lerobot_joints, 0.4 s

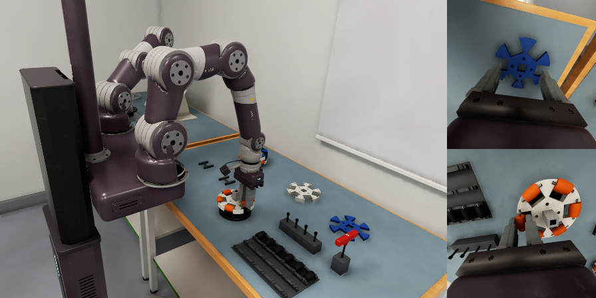R joints -2 9 63 90 0 18 1, 362 -178 76, -1 0 -100, 0 100 0, 20. L joints 29 54 -4 136 1 -6 -31, 306 325 47, 0 0 -100, 1 100 0, 80. Torso joints 773. Base. Camera -246 -859 669, 54 73 -41, 81 -58 4
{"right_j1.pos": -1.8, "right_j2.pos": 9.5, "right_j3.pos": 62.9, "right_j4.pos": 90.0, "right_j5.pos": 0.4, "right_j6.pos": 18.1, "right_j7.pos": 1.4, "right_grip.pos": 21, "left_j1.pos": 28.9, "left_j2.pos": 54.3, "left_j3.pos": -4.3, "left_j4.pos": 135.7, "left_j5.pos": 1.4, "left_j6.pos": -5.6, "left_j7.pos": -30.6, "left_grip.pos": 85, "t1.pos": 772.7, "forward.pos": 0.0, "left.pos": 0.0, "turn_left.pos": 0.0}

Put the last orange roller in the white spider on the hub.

{"right_j1.pos": -1.8, "right_j2.pos": 11.2, "right_j3.pos": 63.6, "right_j4.pos": 88.9, "right_j5.pos": 0.4, "right_j6.pos": 16.7, "right_j7.pos": 1.3, "right_grip.pos": 0, "left_j1.pos": 28.9, "left_j2.pos": 54.3, "left_j3.pos": -4.3, "left_j4.pos": 135.7, "left_j5.pos": 1.4, "left_j6.pos": -5.6, "left_j7.pos": -30.6, "left_grip.pos": 85, "t1.pos": 772.7, "forward.pos": 0.0, "left.pos": 0.0, "turn_left.pos": 0.0}
